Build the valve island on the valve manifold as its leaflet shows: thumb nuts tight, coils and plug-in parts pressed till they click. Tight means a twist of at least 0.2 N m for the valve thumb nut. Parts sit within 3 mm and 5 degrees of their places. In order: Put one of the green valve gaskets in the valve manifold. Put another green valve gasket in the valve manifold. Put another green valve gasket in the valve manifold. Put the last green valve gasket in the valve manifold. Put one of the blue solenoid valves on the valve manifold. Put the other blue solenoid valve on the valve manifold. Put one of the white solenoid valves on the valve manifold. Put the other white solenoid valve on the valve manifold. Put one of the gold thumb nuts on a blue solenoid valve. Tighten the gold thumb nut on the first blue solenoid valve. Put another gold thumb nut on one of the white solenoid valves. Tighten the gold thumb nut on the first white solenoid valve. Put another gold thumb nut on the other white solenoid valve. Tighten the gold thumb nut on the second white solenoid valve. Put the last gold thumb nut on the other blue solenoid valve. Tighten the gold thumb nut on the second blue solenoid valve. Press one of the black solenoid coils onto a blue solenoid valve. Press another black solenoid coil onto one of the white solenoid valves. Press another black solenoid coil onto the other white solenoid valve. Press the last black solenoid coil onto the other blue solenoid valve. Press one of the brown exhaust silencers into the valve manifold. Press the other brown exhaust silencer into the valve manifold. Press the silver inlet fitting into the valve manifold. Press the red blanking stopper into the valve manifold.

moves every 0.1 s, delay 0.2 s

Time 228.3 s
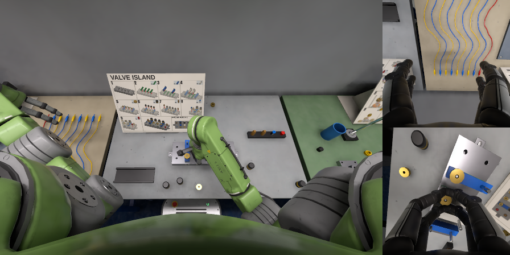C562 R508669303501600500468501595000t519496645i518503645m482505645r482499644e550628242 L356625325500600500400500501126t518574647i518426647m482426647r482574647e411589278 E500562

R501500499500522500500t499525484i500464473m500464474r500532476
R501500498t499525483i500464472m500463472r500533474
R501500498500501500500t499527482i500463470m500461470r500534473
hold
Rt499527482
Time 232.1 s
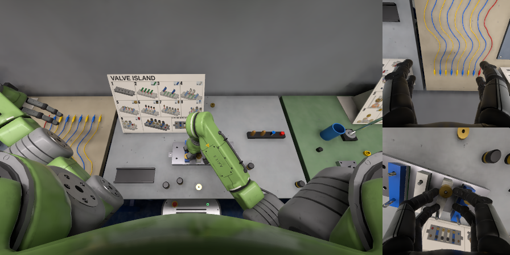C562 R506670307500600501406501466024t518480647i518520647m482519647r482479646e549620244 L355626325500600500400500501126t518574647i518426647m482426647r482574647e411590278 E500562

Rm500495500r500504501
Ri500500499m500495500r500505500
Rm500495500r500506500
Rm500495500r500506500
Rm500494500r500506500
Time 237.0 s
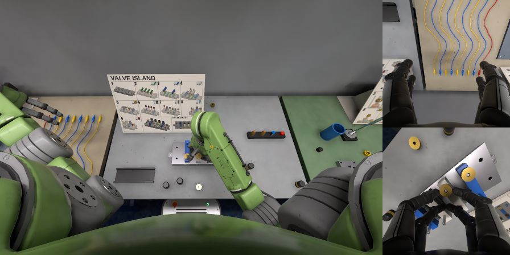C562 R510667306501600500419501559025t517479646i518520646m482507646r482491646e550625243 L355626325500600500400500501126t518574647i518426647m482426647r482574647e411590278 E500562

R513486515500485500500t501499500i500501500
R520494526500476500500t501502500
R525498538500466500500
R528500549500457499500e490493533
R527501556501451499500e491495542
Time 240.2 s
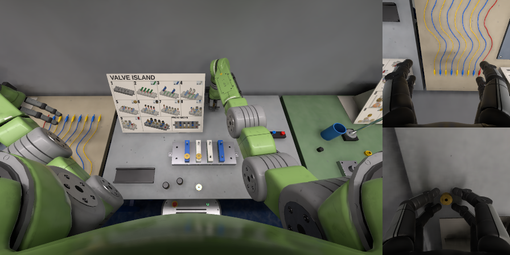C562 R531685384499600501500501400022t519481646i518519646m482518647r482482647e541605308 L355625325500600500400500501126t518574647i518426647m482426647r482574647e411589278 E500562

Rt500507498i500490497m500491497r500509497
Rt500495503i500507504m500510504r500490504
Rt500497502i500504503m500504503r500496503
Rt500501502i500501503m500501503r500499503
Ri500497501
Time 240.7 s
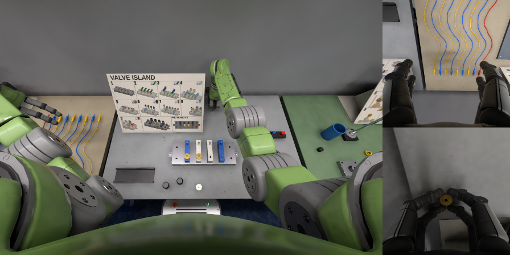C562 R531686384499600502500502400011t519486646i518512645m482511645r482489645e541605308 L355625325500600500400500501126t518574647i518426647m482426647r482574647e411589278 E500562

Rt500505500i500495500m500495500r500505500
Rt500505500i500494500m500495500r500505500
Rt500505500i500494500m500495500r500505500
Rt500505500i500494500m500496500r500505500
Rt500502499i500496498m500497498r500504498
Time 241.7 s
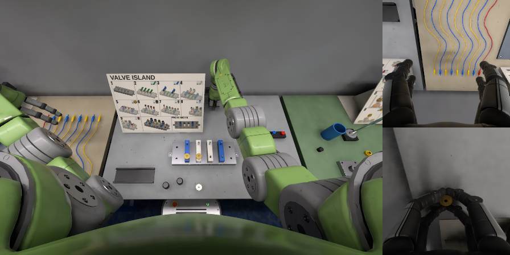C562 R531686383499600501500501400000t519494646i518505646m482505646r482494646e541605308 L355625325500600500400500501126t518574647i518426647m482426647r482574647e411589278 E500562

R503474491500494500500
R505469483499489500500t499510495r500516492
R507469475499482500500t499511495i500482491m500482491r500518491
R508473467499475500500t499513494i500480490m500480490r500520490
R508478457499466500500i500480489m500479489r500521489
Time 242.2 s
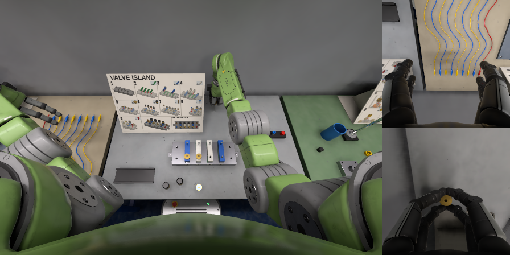C562 R532673379499600502512502401000t519494646i518505647m482506646r482495647e542604303 L355625325500600500400500501126t518574647i518426647m482426647r482574647e411589277 E500562

R508480448499459500500t500513493
R505484439499453500500e506505447
R501486435499448500500e505512444
R496490433498446499500
R492493434498446499500
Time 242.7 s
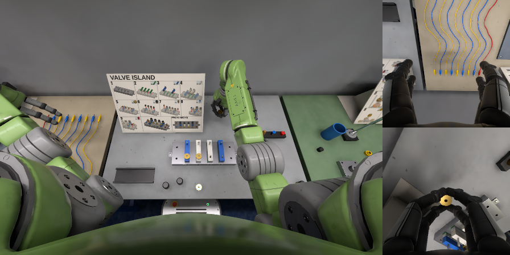C562 R535662352498600502576503435000t519495646i518505646m482505646r482495647e545605278 L355624325500600500400500501126t518574647i518426647m482426647r482574647e411589278 E500562

R487495435498446499500
R483498437498447499500
R482500444498453500500
R482502451498459500500
R484505462498468500500
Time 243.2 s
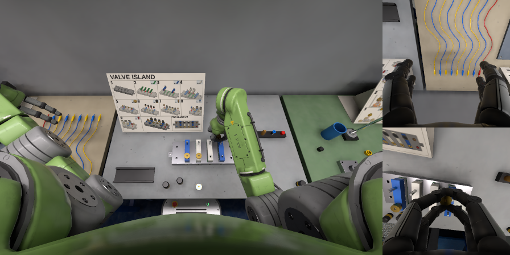C562 R528658318500600501596500528000t519496645i518503645m482505646r482495647e548611247 L355624325500600500400500501126t518574647i518426647m482426647r482574647e411588279 E500562

R487508472498476500500
R492509484498486500500
R497508492499494500500t499509496i500485493m500483492r500518491
R500506497t499508496i500487494m500484493r500516492
R501503498t499508497i500488494m500485493r500515493
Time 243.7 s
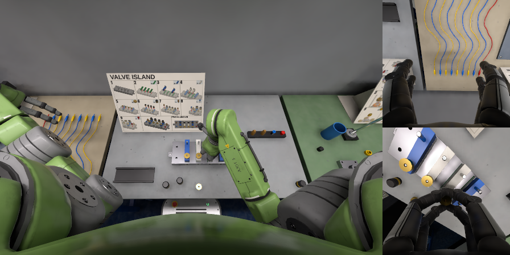C562 R521662304500600499574501567000t519496645i518503645m482505646r482495647e553611235 L355624325500600500400500501126t518574647i518426647m482426647r482574647e411589279 E500562

R501501498t500509496i500486493m500483492r500517492
R501501498500500501500t500508497i500488494m500485493r500515493
Rt500508496
Ri500488494r500516492
Rt499509496
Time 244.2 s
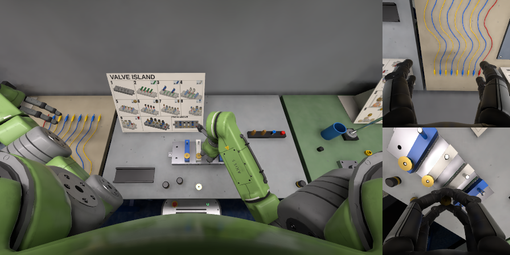C562 R521663303500600499573501568000t519495646i518502646m482505647r482494647e554612234 L355624325500600500400500501126t518574647i518426647m482426647r482574647e411589279 E500562

hold
hold
hold
hold
Rt500508496i500488494r500515493
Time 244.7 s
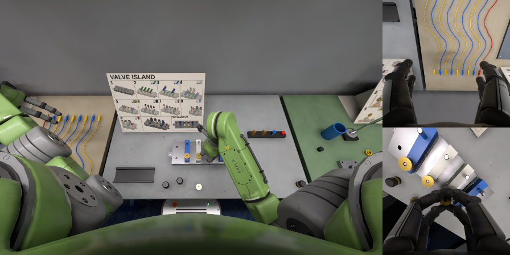C562 R521663303500600499573501568000t519495646i518503646m482505647r482494647e554612234 L355624325500600500400500501126t518574647i518426647m482426647r482574647e411589279 E500562

hold
hold
Rr500516493
R502500499t499509496i500488494
R502501499r500516492e500504501
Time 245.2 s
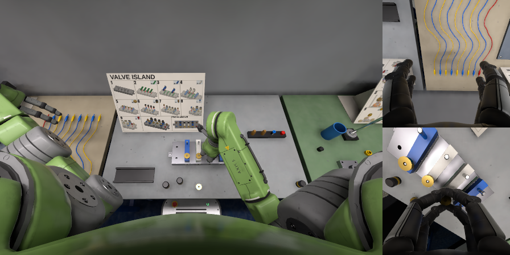C562 R521663303500600499573501568000t519495646i518502646m482505647r482494647e554612234 L355624325500600500400500501126t518574647i518426647m482426647r482574647e411589279 E500562

R502502498t499508496i500489495r500515493
R501503499t500508496i500490495m500486494r500514493
R501503499
R501504499i500489494
R501505499m500486493r500515493
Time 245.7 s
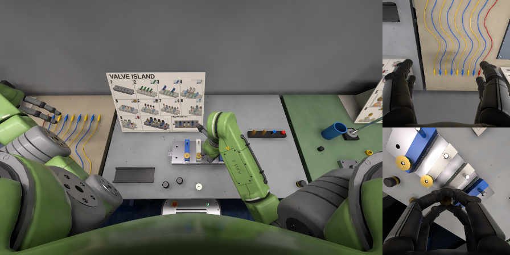C562 R521664303500600499573501568000t519495646i518503646m482505647r482494647e554612234 L355623325500600500400500501126t518574647i518426647m482426647r482574647e411588279 E500562

R501504499t499508496m500485493
Ri500488495
Rm500485492r500516492
hold
Ri500489494m500486493r500515493
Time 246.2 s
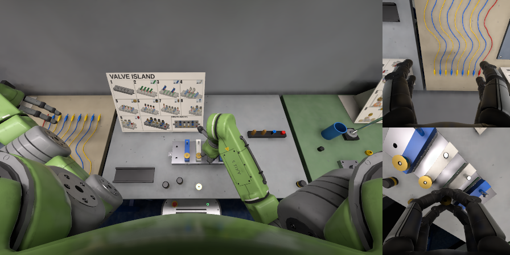C562 R521666303500600499573501568000t519495646i518503646m482505647r482494647e554613234 L355623325500600500400500501126t518574647i518426647m482426647r482574647e411588279 E500562

hold
hold
R501501498500501499500t500514493i500480489m500477488r500524487
R501502498500504499500t500521487i500471481m500468479r500533478
R501503499500515500500t500522487i500470480m500467478r500534477
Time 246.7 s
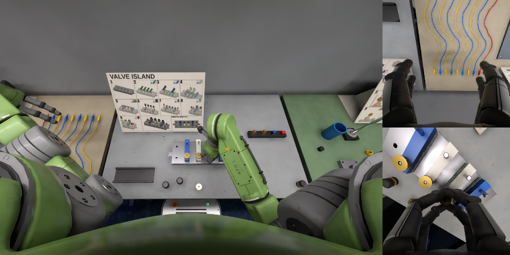C562 R521666303500600499574501568000t519495646i518503645m482505647r482494647e554613234 L355623325500600500400500501126t518574647i518426647m482426647r482574647e411588279 E500562

R501503499500527500500t499524485i500468477m500465475r500536474
R501501498500539500500t499526483i500465474m500464473r500537472
R501500498501548500500t499527481i500464472m500462471r500538470
R501500498501552500500t499527482
R501500498500553500500t499529480i500463471m500461469r500540468
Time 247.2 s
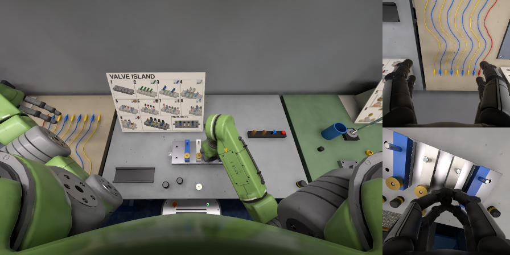C562 R521667303500600499597501526000t519495646i518502645m482504646r482496646e554616234 L355623325500600500400500501126t518574647i518426647m482426647r482574647e411588278 E500562

R500500499500552500500i500462470m500461469r500540468
R500500499500552500500t499530479i500462469m500461468r500541467
R501499499500552500500i500463470
R501499499501552500500r500541467
R501500499501553500500m500460468
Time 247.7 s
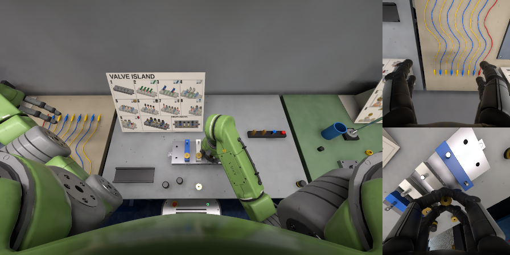C562 R521667303499600500574500433000t519495646i518501645m482503646r482496646e553622235 L355623325500600500400500501126t518574647i518426647m482426647r482574647e411588279 E500562

R501500499500552500500
R501499500500552500500e499502503
R501500500500552500500e500498501
R502500500500553500500e500498501
R502499500500553500500e500499501
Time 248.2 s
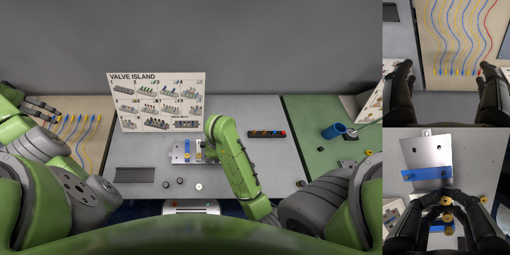C562 R521667302500600501485501401000t519495646i518500644m482503645r482496646e553627236 L355624325500600500400500501126t518574647i518426647m482426647r482574647e411588279 E500562

R502500500500552500500e500500501
R502500499500552500500r500542466e500500501
R502499499500552500500e500499500
R502500499500552499500e500499500
R503500499500552499500t499532478
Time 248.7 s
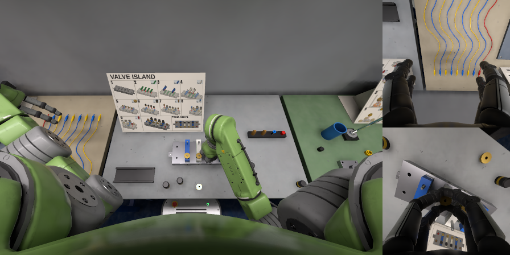C562 R521667302501600501409501459000t519493647i518500644m482503646r482495647e553627236 L356624325500600500400500501126t518574647i518426647m482426647r482574647e411588279 E500562

R502500498501552500500e500501500
R502500498501553500500e501499498
R502500498500552500500e500498499
R502500498500552501500e500499500
R502499498500552501500e500500500
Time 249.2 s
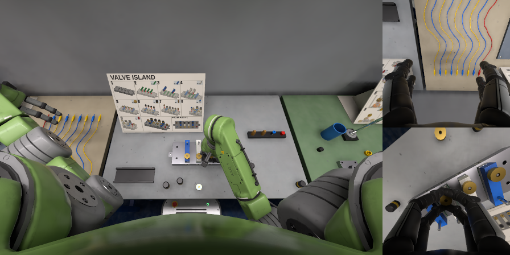C562 R521668303502600501416502555000t519492647i518501644m482504646r482495647e553628236 L356624325500600500400500501126t518574647i518426647m482426647r482574647e411589278 E500562

R502499498500553500500e500501500
R502499498500552500500
R502500498500546500500
R502500498500537500500
R501500498500521500500
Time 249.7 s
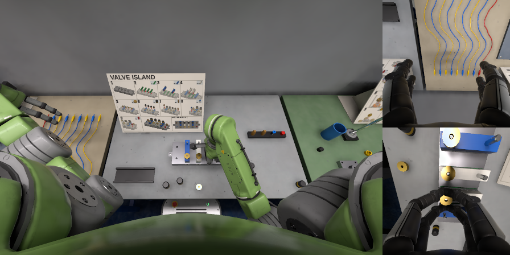C562 R521668303501600499498501600000t519492647i518501644m482504646r482495647e553628237 L356624325500600500400500501126t518574647i518426647m482426647r482574647e411589278 E500562

R501500498500507500500
hold
hold
R501499498500498500500t499530481i500467475m500463472r500539470
R501498497500496501500t499516490i500484489m500480487r500521485
R501498498500491501500t499498497i500507500m500504498r500498497
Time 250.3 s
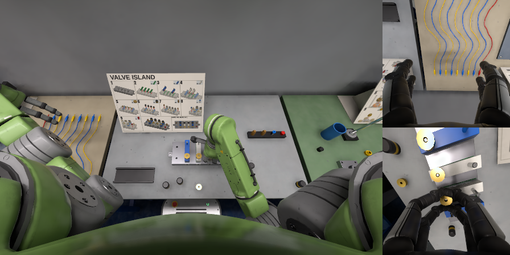C562 R521668303501600499525501597000t519492647i518500644m482504646r482495647e552631237 L355624325500600500400500501126t518574647i518426647m482426647r482574647e411589278 E500562

R501497498500484500500t500491500i500515503m500512501r500489500
R501497498501468500500t500492500i500514503
R501499499500452500500i500513503m500510502r500492501
R500500500500446500500i500506501m500504500
R500500500500445500500i500502500
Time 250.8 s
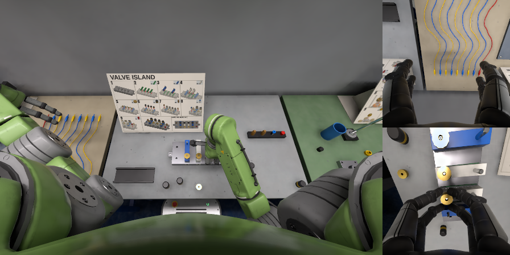C562 R521667302501600499497501600011t519485646i518512646m482513646r482487646e553629237 L355624325500600500400500501126t518574647i518426647m482426647r482574647e411589278 E500562

R501500499500445500500i500499500
R501499499500445500500
R501499499500446500500
R501500498500446500500
R501500498500445500500
